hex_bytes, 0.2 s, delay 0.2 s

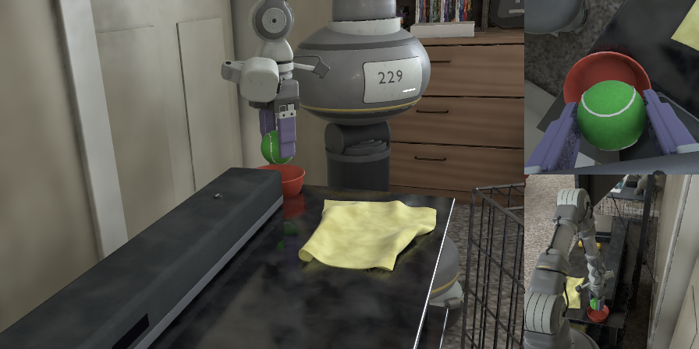R 13 262 933, 0 100 0, 41 0 -91, 62. Camera 351, -2 32 95, 100 6 0

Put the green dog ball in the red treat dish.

7FE7F987080080080070F
